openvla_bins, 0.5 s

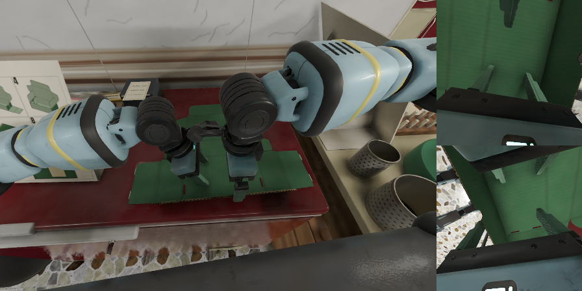R 40 69 403, 0 61 80, -7 -79 61, 110. L -41 71 464, 35 56 75, 6 79 -61, 64. Base. Head -8 52. Camera 426, 0 -62 -79

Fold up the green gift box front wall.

128 128 128 128 128 128 255 124 107 108 124 124 120 151 128 128 128 128 128
